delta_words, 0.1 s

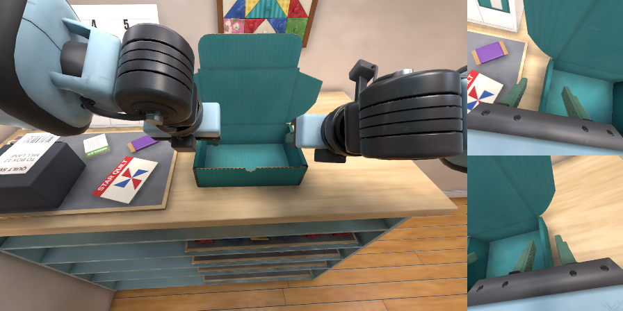R 143 248 289, -9 71 70, 100 9 3, 40. L -79 255 292, -2 85 53, 100 1 2, 70. Base. Head -3 46. Camera 1179, 0 72 70, 100 0 0

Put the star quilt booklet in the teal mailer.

R right 2 up 13 near 4 tipleft 3 L left 2 up 12 near 4 tipnear 4 cw 1 B500500500
